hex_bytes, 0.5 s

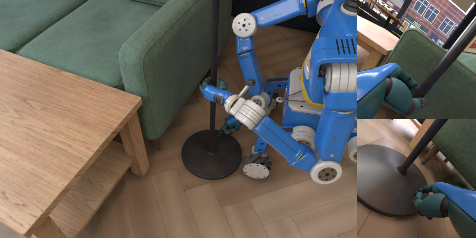R 186 1141 943, -1 100 0, -100 -1 5, 0, tips 33 78 94, 29 110 122, 5 40 64. L 82 724 846, 6 21 98, 100 1 -6, 15, tips 14 -33 123, 17 -62 125, 4 -64 126. Camera 1171, -5 74 68, 100 6 0

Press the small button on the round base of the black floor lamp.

8098055AC800800800FFF8008008007F88017FD8008008008018027F6800800800DAB7BB94E8817DF6D98737F576283A
